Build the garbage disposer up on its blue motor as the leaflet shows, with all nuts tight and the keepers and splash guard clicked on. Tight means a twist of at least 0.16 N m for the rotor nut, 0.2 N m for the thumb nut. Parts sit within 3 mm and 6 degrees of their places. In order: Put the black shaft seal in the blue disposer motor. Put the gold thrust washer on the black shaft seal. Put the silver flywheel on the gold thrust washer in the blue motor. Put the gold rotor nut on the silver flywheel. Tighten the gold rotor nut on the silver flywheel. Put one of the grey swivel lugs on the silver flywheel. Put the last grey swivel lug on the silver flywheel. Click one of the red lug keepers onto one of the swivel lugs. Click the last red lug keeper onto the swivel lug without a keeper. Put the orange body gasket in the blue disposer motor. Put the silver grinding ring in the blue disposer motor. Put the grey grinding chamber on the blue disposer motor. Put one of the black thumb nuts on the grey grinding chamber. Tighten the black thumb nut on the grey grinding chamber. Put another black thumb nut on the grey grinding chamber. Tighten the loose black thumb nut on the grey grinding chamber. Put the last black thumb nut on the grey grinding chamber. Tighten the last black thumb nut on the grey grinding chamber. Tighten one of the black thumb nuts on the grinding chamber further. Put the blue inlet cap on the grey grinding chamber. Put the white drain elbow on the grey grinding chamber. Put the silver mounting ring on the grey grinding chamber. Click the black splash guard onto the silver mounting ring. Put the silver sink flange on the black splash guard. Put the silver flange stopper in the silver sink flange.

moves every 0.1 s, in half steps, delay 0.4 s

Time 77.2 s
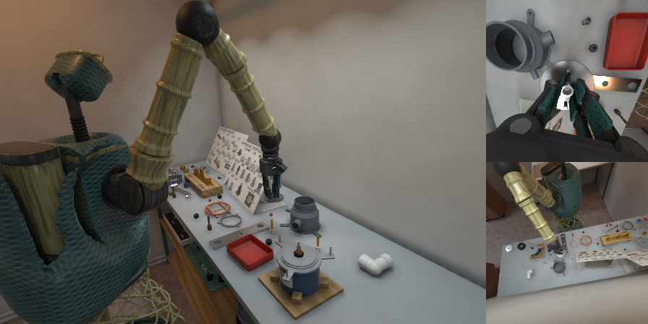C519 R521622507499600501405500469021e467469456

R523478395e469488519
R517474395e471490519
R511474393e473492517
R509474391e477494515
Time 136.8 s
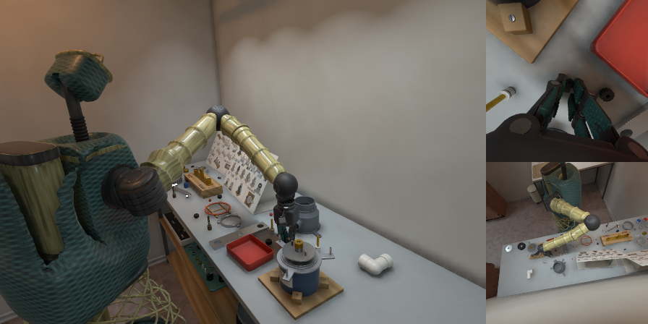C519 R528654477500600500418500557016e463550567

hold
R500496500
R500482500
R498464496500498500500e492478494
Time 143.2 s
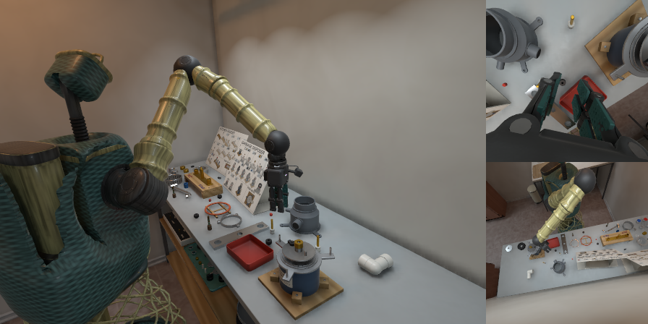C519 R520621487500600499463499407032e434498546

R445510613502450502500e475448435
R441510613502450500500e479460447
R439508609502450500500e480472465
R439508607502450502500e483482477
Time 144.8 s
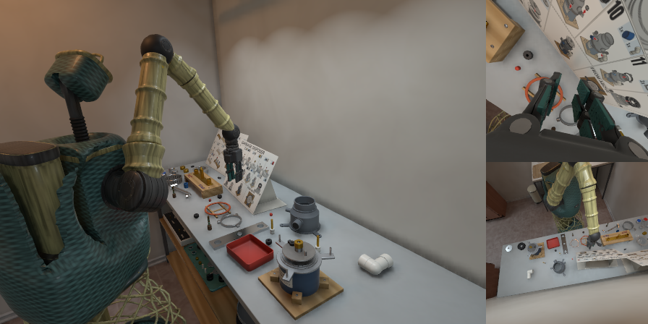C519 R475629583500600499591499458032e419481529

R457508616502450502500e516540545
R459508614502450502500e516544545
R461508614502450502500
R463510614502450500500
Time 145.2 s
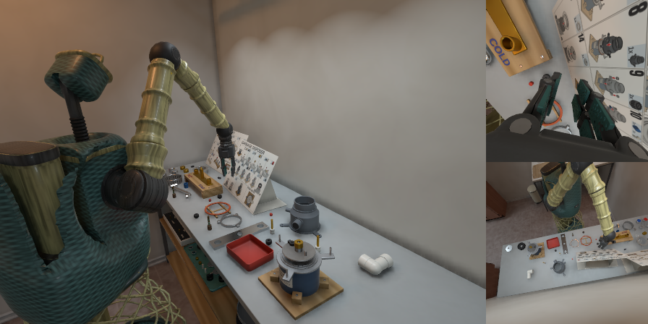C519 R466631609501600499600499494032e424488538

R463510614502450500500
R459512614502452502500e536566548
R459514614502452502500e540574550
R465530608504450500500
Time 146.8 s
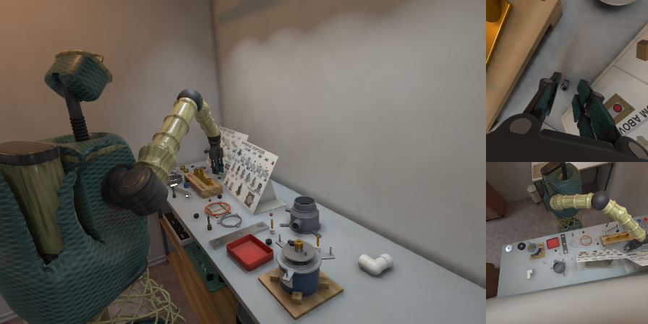C519 R444652670500600500564500577032e434531569

R500518500
R500536500500502500500
R498538500
R498528498
R498520498
R498512498500502500500
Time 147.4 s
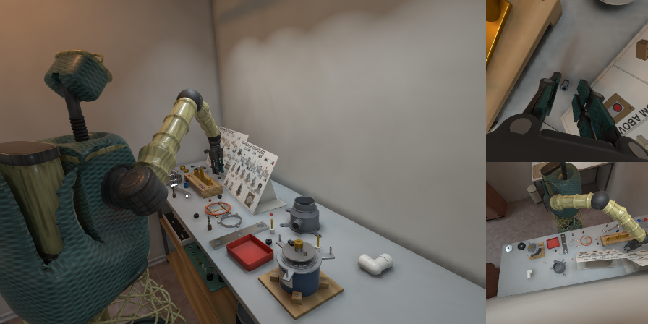C519 R444655670500600500564500577032e434533570

R500506500
hold
hold
R500500498500500500479
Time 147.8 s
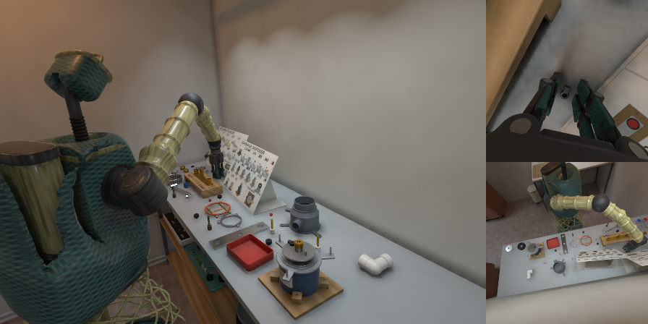C519 R444661670500600500565500576032e434536571

hold
hold
hold
R500496500
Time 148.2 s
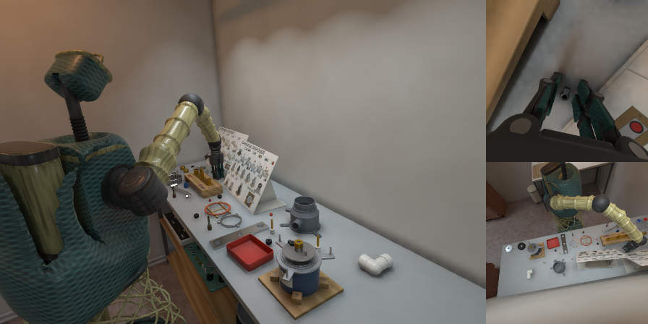C519 R444661670500600500565500576031e435536571

R498478500
R498460500
R500452500
R502458500
R502474500
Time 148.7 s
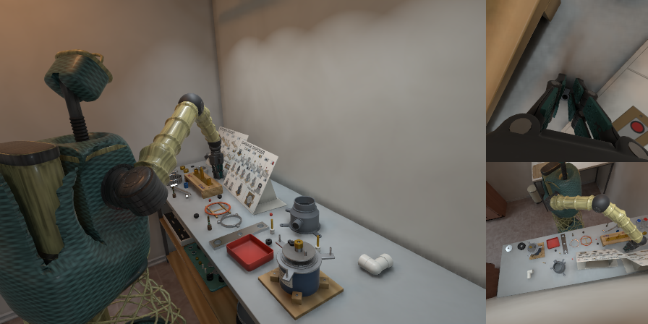C519 R444661670500600500565500576016e434535570

hold
R498500500
hold
R498498500
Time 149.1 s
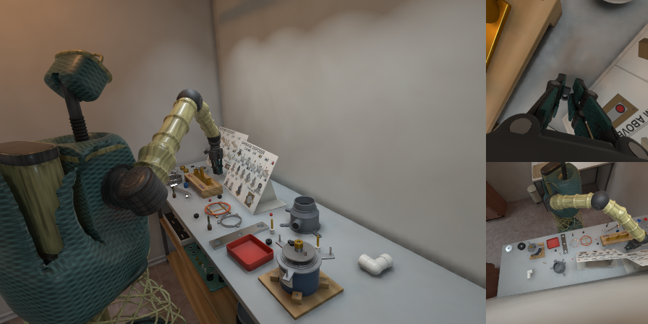C519 R444651670500600500565500576016e434530568

R498482500
R500462496
R505438480500506500500
R512426459500514500500
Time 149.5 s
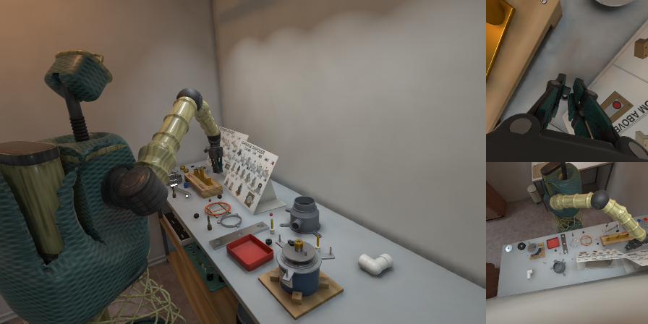C519 R444651670500600500565500576016e434530568

R523438435500526500500
R532462416498534500500
R536480408498538502500
R538490404498538502500
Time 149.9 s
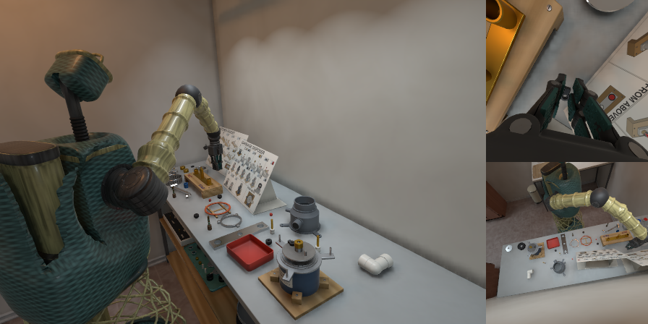C519 R445641667500600500568499574016e434520563

R536492404498538500500
R534490406498538500500e484448455
R532488404498538500500e484450455
R533490402498538500500
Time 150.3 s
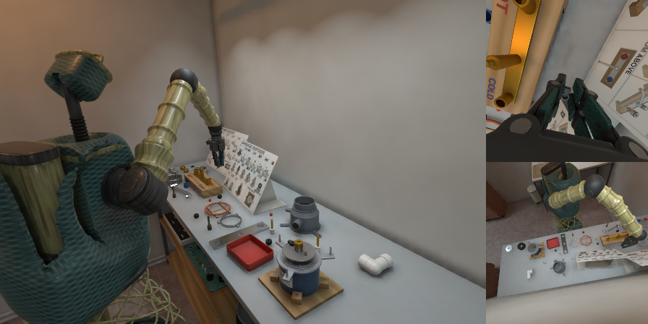C519 R452634649500600501584500554016e434504551

R538490404498538500500
R538492406498538500500
R536492408498538500500
R536490408498538498500
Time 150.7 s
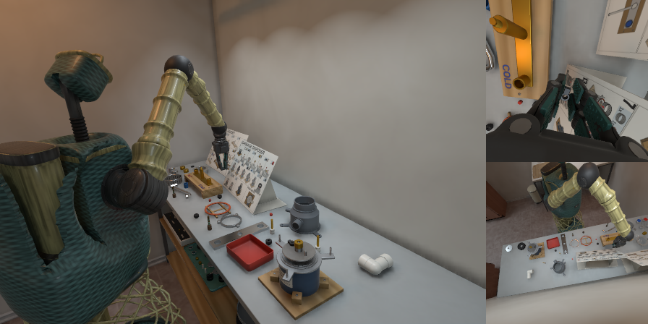C519 R459632628500600501596500528016e432493541

R538488404498538498500
R535486402498536500500
R536488404498536500500
R536490404498538500500
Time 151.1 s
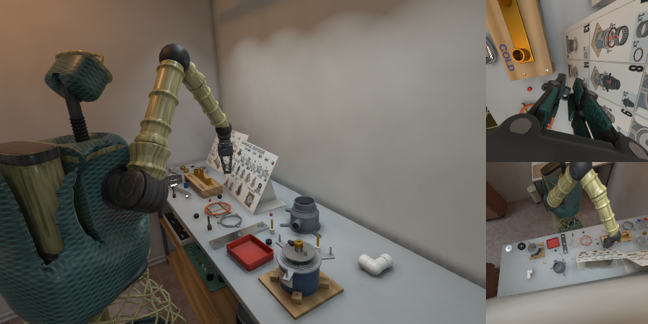C519 R467630608500600501600500499016e431484531

R536490404498538500500e490474462
R533488402498538500500
R534488404500538500500
R536490406500538498500
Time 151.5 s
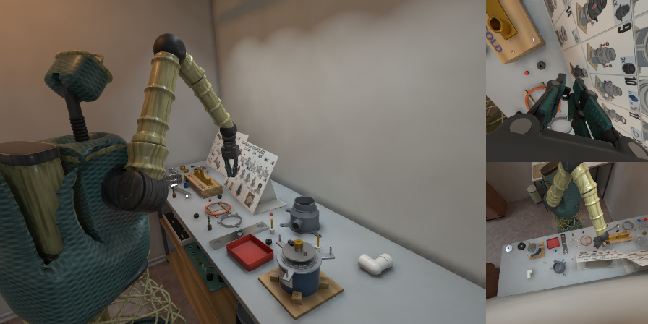C519 R474628589500600500597500475016e431479523

R536490406498536500500
R536490406498538500500
R536490404498538500500
R537490402498538498500
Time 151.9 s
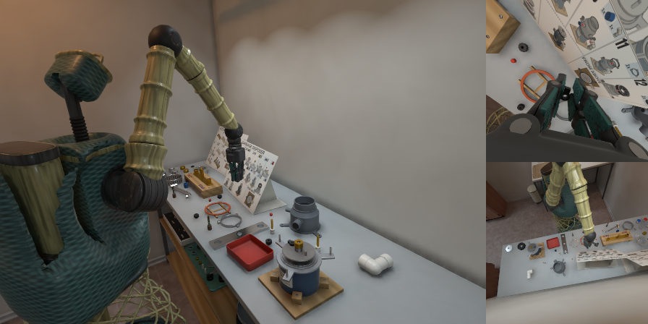C519 R483625565500600501583501445016e431472512

R538490404498538498500
R538490408498536500500e499492480
R536490406498536500500e499492484
R534490406498538500500e501492482
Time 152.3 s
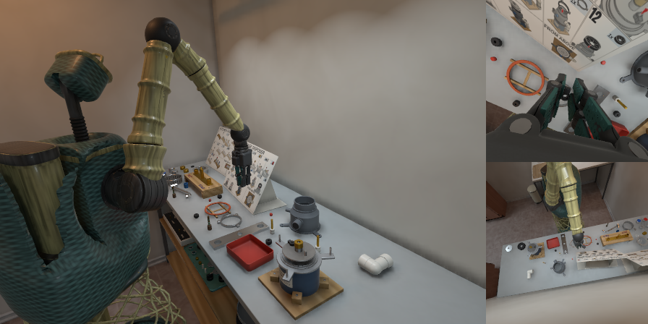C519 R491623544500600501564501423016e432468503

R534490406498538498500e505494482
R536492406498538498500e507496484
R536492404496538500500e511498483
R538490404496538500500e513500485
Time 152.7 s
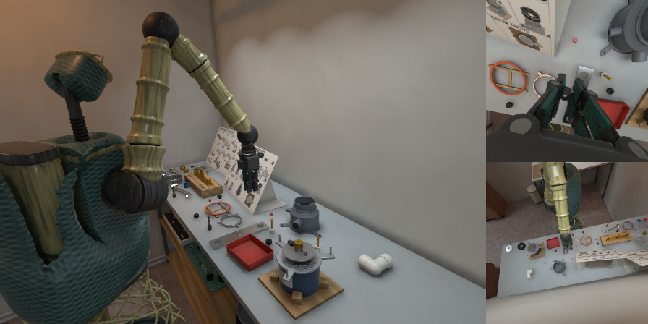C519 R499621523499600501540501408016e433466497

R538488404498536498500e513500487
R536488406498536498500
R538490408498538500500
R540492408498538500500
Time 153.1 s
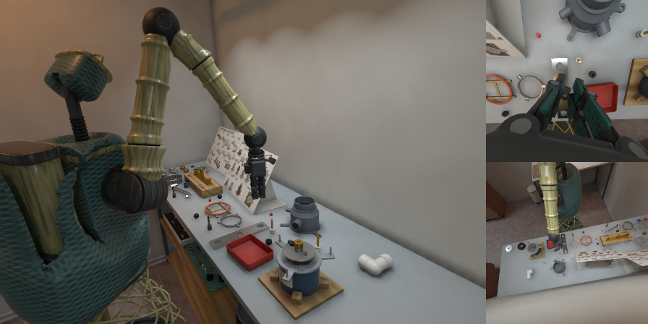C519 R506619502499600501511501401016e436464491

R538492404498538500500e528506499
R535488402496538498500e525514523
R535486402496538498500e531516523
R536488404498536500500e538514506
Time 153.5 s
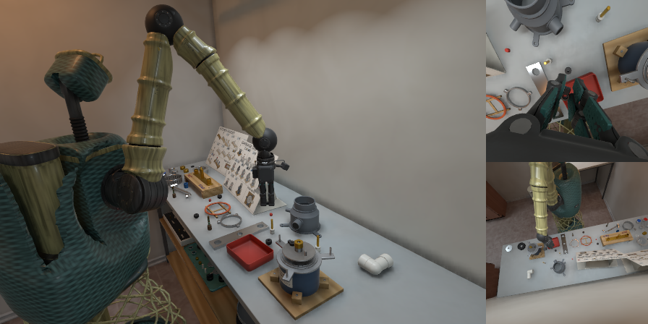C519 R514617482499600501483501401016e442464486

R537490402498536500500e547520514
R535490402498538500500e551524524
R536488408498538500500e555522511
R538490406496538498500
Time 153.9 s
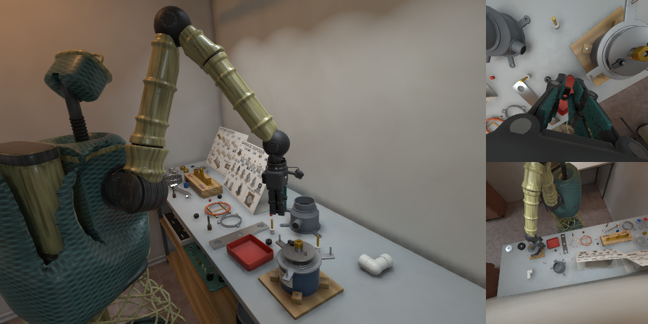C519 R521615460500600501455501411016e449467487

R537494402498536498500
R536500406498536500500
R526510425498532500500
R520522449498524500500
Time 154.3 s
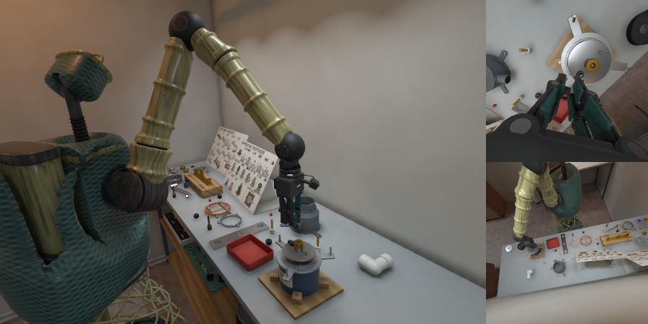C519 R529613440500600501432500427016e461471487

R511526473498512498500
R504524490
R498512498
R498502502500500500500
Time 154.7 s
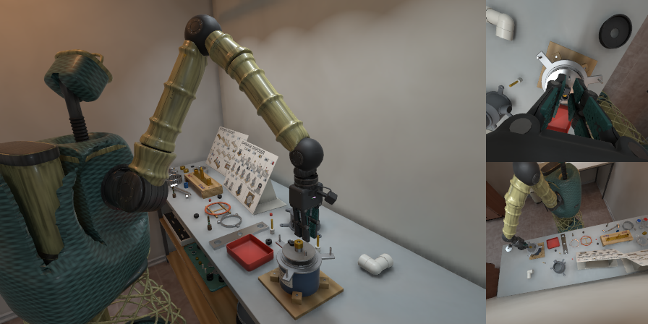C519 R536614421500600501415500447016e473475481

hold
hold
hold
R496510504
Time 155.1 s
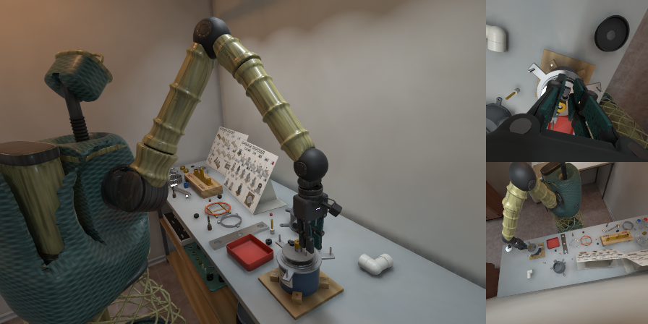C519 R537618419500600500414500449016e475476479

R494522506
R496530504
R498530500
R500524500
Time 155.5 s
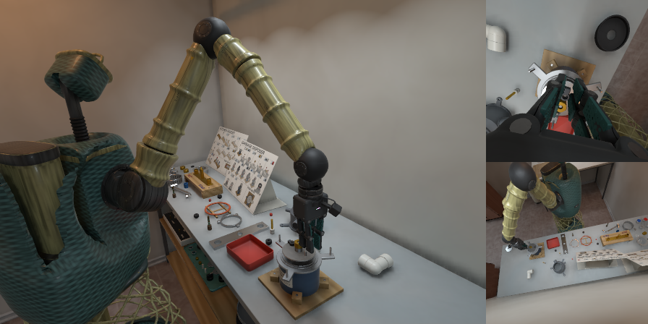C519 R537619419500600500414500449016e476477479

R500518502
R500514500
R500510500
hold
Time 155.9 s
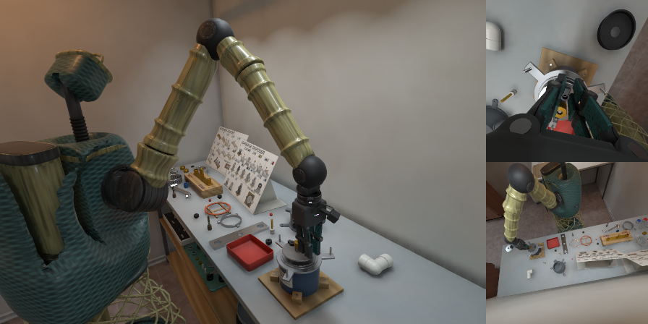C519 R536625420500600500414500449016e479478477

hold
hold
R500500500500500500515
R500500500500500500510
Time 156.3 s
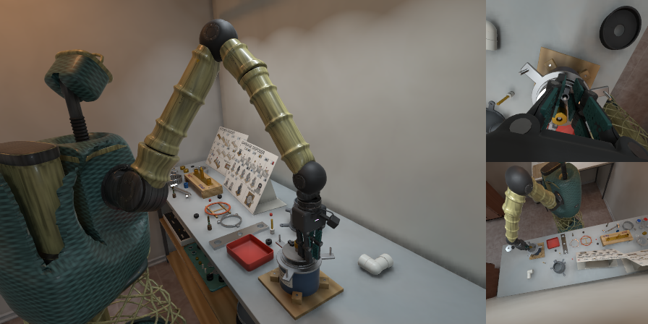C519 R536628420500600500414500449016e481479476

hold
hold
hold
hold
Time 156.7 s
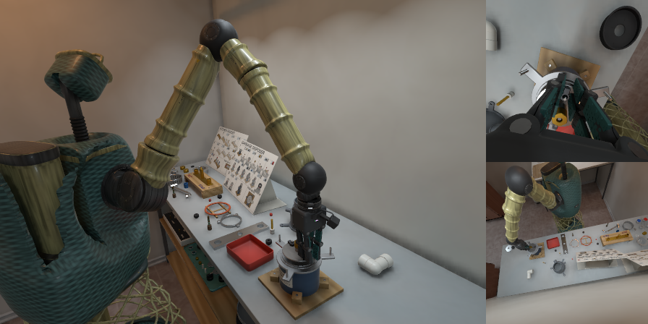C519 R536628420500600500414500449022e481479476

R498482500
R498462504500500500504
R497442524e460486546
R494438548500496500500e449486562
R492464576500492500500
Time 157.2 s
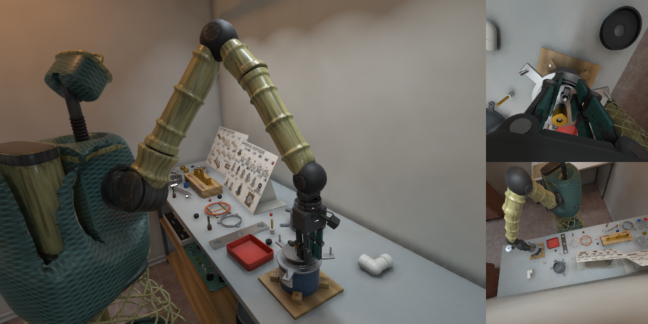C519 R536628420500600500414500449026e480478476

R489496597500492500500
R485512605500490500500
R485514607500490500500
R485514605502490500500
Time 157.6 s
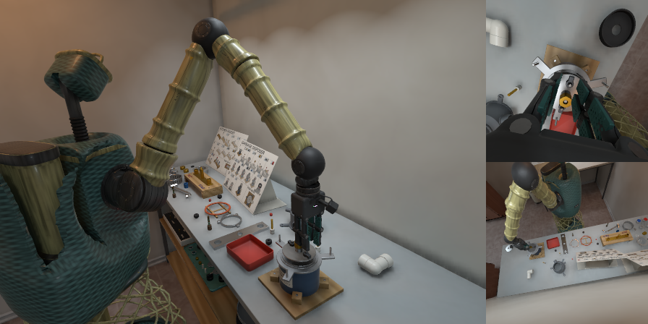C519 R536616427500600500415500448030e470475488

R487518607502490500500e468510554
R489520605502490500500
R487520607502490502500
R483518607502490500500
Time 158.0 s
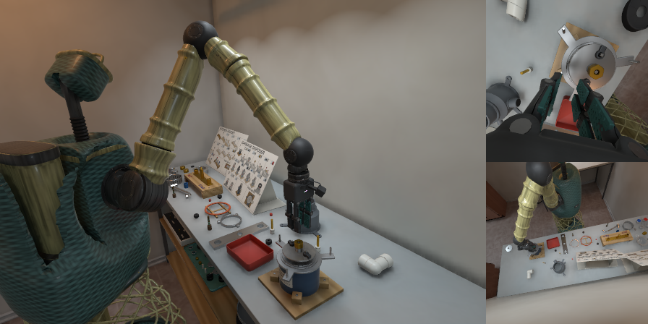C519 R533618450500600499419500442030e461476501

R483518607502490500500
R483520607502490500500
R485522605502490500500e468520550
R485522603502490500500
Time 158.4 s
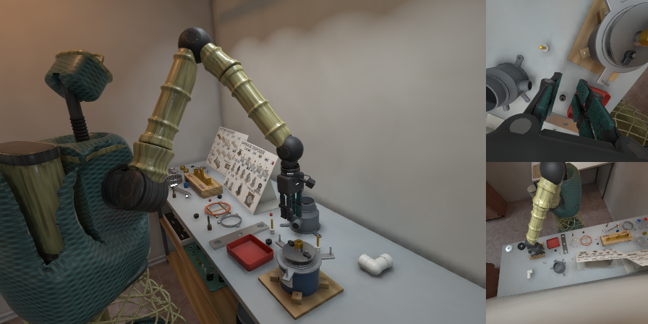C519 R530623473500600499423499436030e454479513

R487522605502490500500
R487522605502490500500
R487522603502490500500
R487520605502490500500e472526543
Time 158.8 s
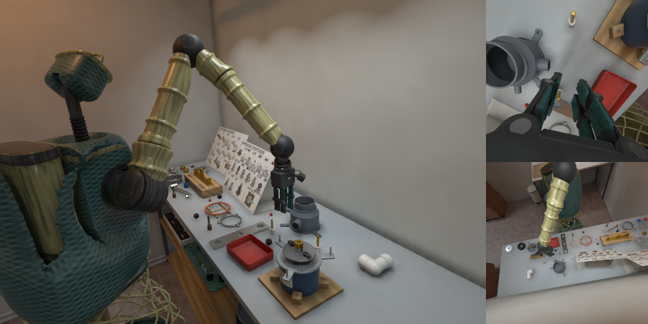C519 R527627496500600499429499430030e446484525

R485522605502490500500e472530545
R488536595502490500500
R494554578502492500500
R498564550502494500500
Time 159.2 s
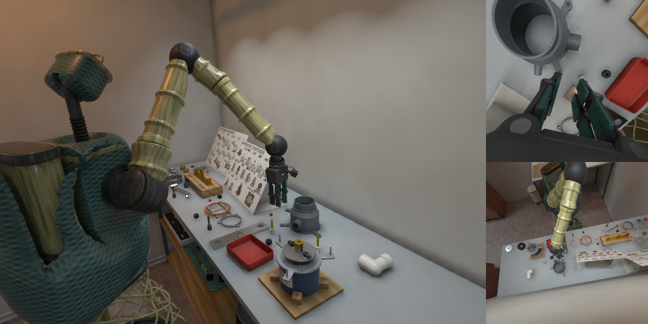C519 R524632519500600499434500425030e439490535

R497562526
R498548508
R502532500
R500516498e512508503
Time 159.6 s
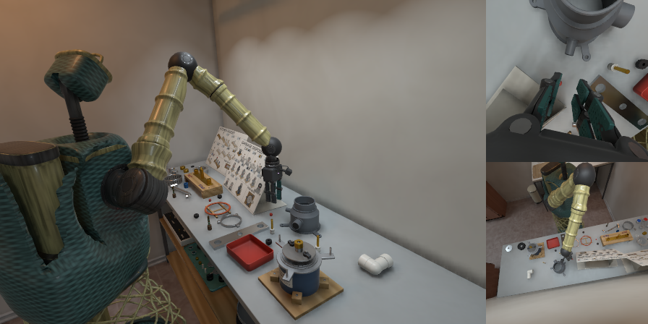C519 R521642538500600499439499421030e440497544

hold
hold
R500498500
hold
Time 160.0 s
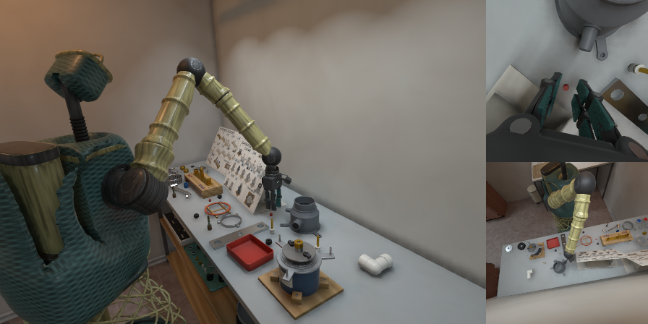C519 R521651539500600500440500420030e445501545

hold
R498516500
R498534500
R500538500
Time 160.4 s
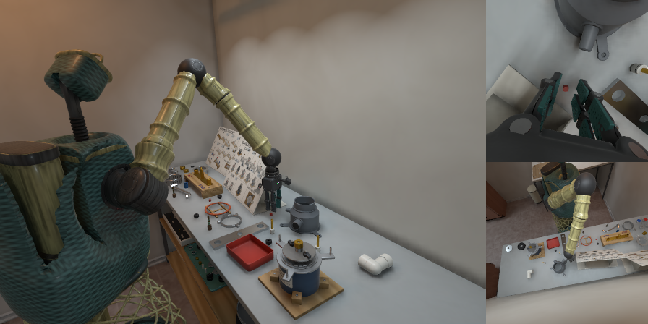C519 R521651539500600500440500420030e445501545

R498528498
R496518498
R498512500
hold
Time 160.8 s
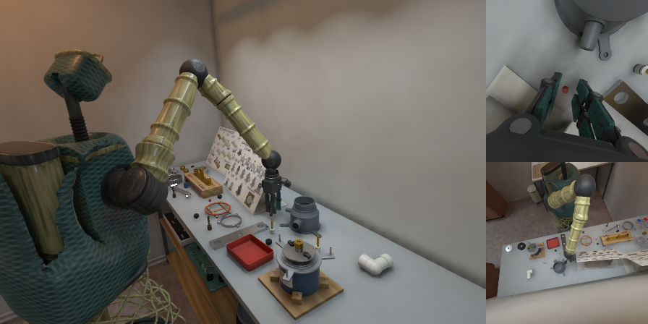C519 R521655539500600500440500420030e448502545

hold
R500498500500500500470
hold
hold
